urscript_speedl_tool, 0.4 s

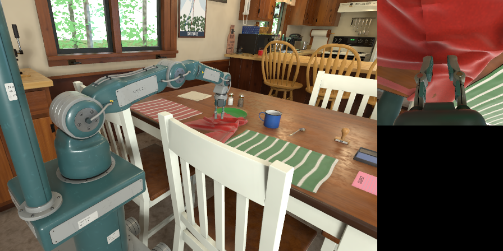R 174 416 1106, 0 100 0, 100 0 -9, 20. Base. Camera 1232, 1 39 92, 100 -3 0

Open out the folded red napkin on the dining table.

speedl(in_tool([-0.004, 0.000, -0.001, 0.00, 0.00, 0.00]), a=5)
rq_move(181)
set_base([0.000, 0.000, 0.000])
